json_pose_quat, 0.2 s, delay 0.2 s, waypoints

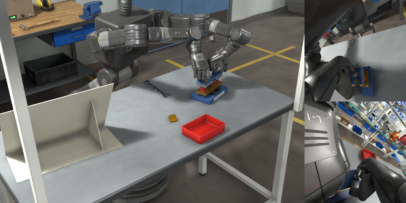R 563 -63 99, 0 0 -100, 82 -58 0, 13, tips 17 27 107, 17 67 107, 6 44 74, -10 41 66, -22 39 60. L 566 59 99, 0 1 -100, 91 42 0, 13, tips 18 -27 106, 17 -66 108, 6 -44 74, -10 -40 66, -21 -39 59. Base. Camera 1408 -1533 909, -54 69 -47, 80 60 -4
{"right": {"position": [0.563, -0.063, 0.099], "rotation": [0.001, 0.889, 0.459, 0.000], "gripper": 0.013, "thumb": [0.017, 0.027, 0.107], "index": [0.017, 0.067, 0.107], "middle": [0.006, 0.044, 0.074], "ring": [-0.010, 0.041, 0.066], "little": [-0.022, 0.039, 0.060]}, "left": {"position": [0.566, 0.059, 0.099], "rotation": [0.000, -0.540, -0.842, -0.003], "gripper": 0.013, "thumb": [0.018, -0.027, 0.106], "index": [0.017, -0.066, 0.108], "middle": [0.006, -0.044, 0.074], "ring": [-0.010, -0.040, 0.066], "little": [-0.021, -0.039, 0.059]}, "base": [0.000, 0.000, 0.000]}

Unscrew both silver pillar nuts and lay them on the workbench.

{"right": {"position": [0.563, -0.064, 0.099], "rotation": [0.000, 0.886, 0.464, -0.003], "gripper": 0.011, "thumb": [0.017, 0.029, 0.107], "index": [0.017, 0.065, 0.109], "ring": [-0.010, 0.040, 0.066], "little": [-0.021, 0.039, 0.060]}, "left": {"position": [0.567, 0.059, 0.099], "rotation": [0.000, -0.541, -0.841, -0.001], "gripper": 0.011, "thumb": [0.018, -0.029, 0.106], "index": [0.018, -0.065, 0.108], "middle": [0.006, -0.044, 0.073], "ring": [-0.010, -0.040, 0.064], "little": [-0.022, -0.039, 0.058]}}
